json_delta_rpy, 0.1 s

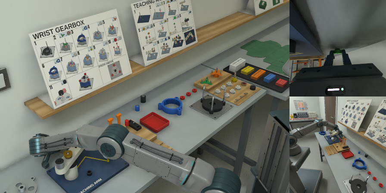R 503 -537 21, -57 -58 -57, 71 -70 0, 27. Base. Camera 473 632 989, -21 -82 -54, -97 25 0

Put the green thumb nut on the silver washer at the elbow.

{"arm": {"position": {"x": 8.6, "y": 9.0, "z": 3.0}, "grip": 0.15}}
